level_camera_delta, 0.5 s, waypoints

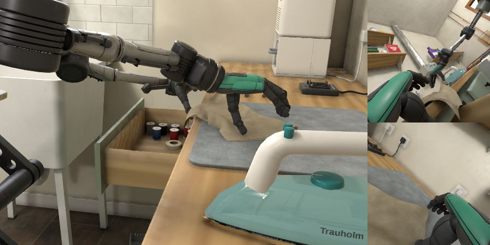R 173 252 825, 46 88 8, 87 -47 14, 73, tips 15 3 125, 21 91 126, 4 91 125, -12 91 122, -27 92 108. L 37 290 1094, 32 46 -83, -10 89 45, 89, tips 15 5 125, 21 -99 126, 4 -99 126, -12 -99 121, -27 -97 106. Camera 471, 1 31 95, 100 -3 0

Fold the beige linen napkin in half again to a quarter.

R500506500500500500501t499500500i500500500m500500500r500500500l500501500 L500500500500500500501t500500500i500500500m500500500r500500500l500500500
